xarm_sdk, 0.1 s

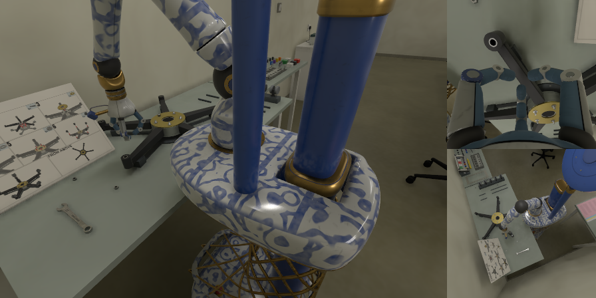R 458 94 893, 1 0 -100, 74 -67 1, 24, tips 0 -20 132, 17 10 133, -17 10 133. Base. Camera -230 452 1296, 49 -66 -56, -82 -58 -3
arm.set_servo_cartesian([457.8, 94.1, 892.6, 179.5, -0.1, 47.6])
arm.set_gripper_position(142)
arm.move_thumb(0.0, -19.8, 132.5)
arm.move_index(17.1, 10.1, 132.8)
arm.move_middle(-17.4, 9.9, 132.9)
base.move(0.0, 0.0, 0.0)

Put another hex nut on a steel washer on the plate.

arm.set_servo_cartesian([433.8, 143.2, 889.3, 179.9, 0.1, 71.1])
arm.set_gripper_position(145)
arm.move_thumb(0.0, -19.9, 132.5)
arm.move_index(17.7, 10.0, 132.7)
arm.move_middle(-17.6, 9.9, 132.9)
base.move(0.0, -0.1, 0.0)
